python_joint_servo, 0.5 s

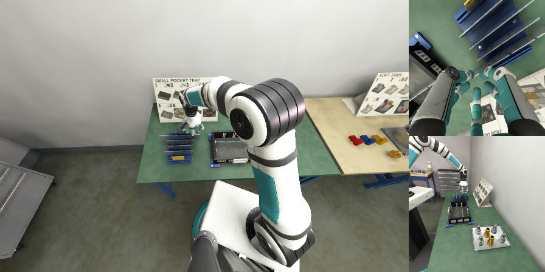R joints -51 32 97 -1 52 28, 410 433 137, 0 -2 -100, 92 39 -1, 28, tips 0 -22 147, 21 -7 147, 13 18 146, -13 18 147, -21 -7 147. Torso joints 717. Base. Camera 6 214 799, 50 19 -85, 35 -94 0
arm.servo_j([-0.894, 0.555, 1.695, -0.010, 0.904, 0.495])
arm.gripper.move(0.028)
arm.move_thumb(0.000, -0.022, 0.147)
arm.move_index(0.021, -0.007, 0.147)
arm.move_middle(0.013, 0.018, 0.146)
arm.move_ring(-0.013, 0.018, 0.147)
arm.move_little(-0.021, -0.007, 0.147)
torso.move(0.717)
base.move(0.000, 0.000, 0.000)

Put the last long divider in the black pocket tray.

arm.servo_j([-1.021, 0.752, 1.441, -0.005, 0.951, 0.611])
arm.move_thumb(0.000, -0.022, 0.146)
arm.move_index(0.022, -0.007, 0.146)
arm.move_middle(0.013, 0.019, 0.147)
